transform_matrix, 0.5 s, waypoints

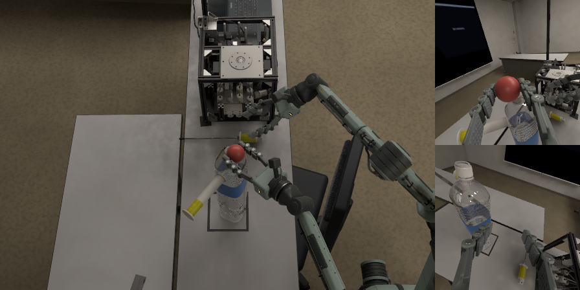R 647 -510 395, 79 19 -59, 23 -97 0, 68. L 693 -336 519, 68 -71 -17, -72 -69 0, 49. Camera 675 379 1854, 5 -49 -87, -100 -2 -4
right matrix: 0.570 0.229 0.789 0.647 0.132 -0.973 0.188 -0.510 0.811 -0.003 -0.585 0.395; gripper: 0.068
left matrix: 0.119 -0.724 0.679 0.693 -0.126 -0.689 -0.713 -0.336 0.985 -0.001 -0.174 0.519; gripper: 0.049

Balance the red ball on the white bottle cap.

right matrix: 0.640 0.126 0.758 0.638 0.084 -0.992 0.094 -0.582 0.763 0.004 -0.646 0.288
left matrix: 0.061 -0.755 0.653 0.711 -0.068 -0.656 -0.752 -0.375 0.996 0.002 -0.091 0.512; gripper: 0.040
